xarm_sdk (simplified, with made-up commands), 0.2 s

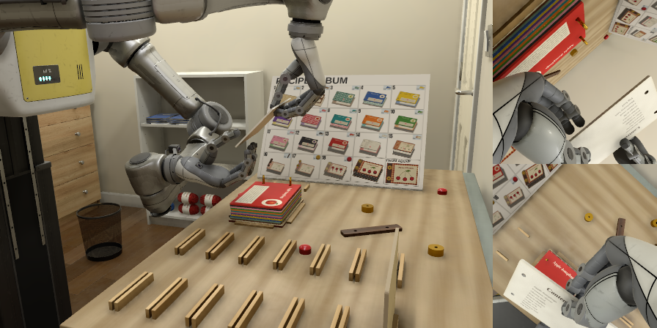R 640 49 1079, -71 0 -71, 70 12 -70, 0, tips 17 41 134, 25 56 136, 7 56 135, -12 54 131. L 571 11 1011, 71 0 71, -70 -14 70, 26, tips 15 -29 134, 25 -72 136, 6 -72 136, -11 -73 131. Base. Camera 912 -822 1198, -36 90 -25, 93 36 -4
right.set_servo_cartesian([639.7, 49.3, 1078.9, -135.3, -4.8, 95.0])
right.set_gripper_position(0)
right.move_thumb(17.0, 41.3, 134.0)
right.move_index(25.1, 55.8, 135.9)
right.move_middle(6.7, 56.0, 134.8)
right.move_ring(-11.7, 54.1, 130.8)
left.set_servo_cartesian([570.7, 10.6, 1011.3, 44.7, -5.7, 95.8])
left.set_gripper_position(217)
left.move_thumb(15.0, -29.3, 134.3)
left.move_index(25.2, -72.0, 135.7)
left.move_middle(6.2, -71.8, 135.6)
left.move_ring(-11.1, -72.6, 131.2)
base.move(0.0, 0.0, 0.0)

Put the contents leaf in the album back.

right.set_servo_cartesian([639.5, 47.6, 1078.8, -135.3, -4.8, 94.9])
right.move_thumb(16.5, 57.3, 128.0)
right.move_index(22.4, 45.0, 131.0)
right.move_middle(6.6, 54.9, 134.4)
right.move_ring(-11.5, 51.8, 129.7)
left.set_servo_cartesian([570.6, 10.3, 1011.4, 44.7, -5.7, 95.8])
left.move_thumb(15.3, -29.7, 134.3)
left.move_index(25.1, -71.5, 135.7)
left.move_ring(-11.0, -72.1, 131.2)
